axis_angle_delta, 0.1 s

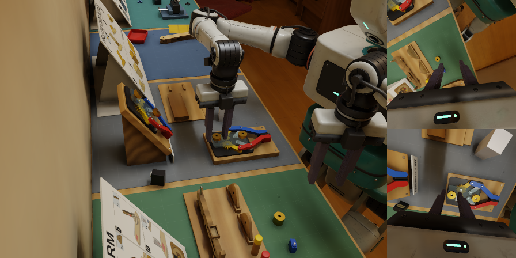R 366 -229 58, 0 0 -100, -93 36 0, 38. L 334 97 158, 0 0 -100, -78 62 0, 50. Base. Camera 883 331 700, -47 -61 -64, -81 58 5

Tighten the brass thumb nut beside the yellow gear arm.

right position: 0.0 0.0 0.0; rotation: 0.00 0.00 1.00 23.0
base: 0.0 0.0 0.0
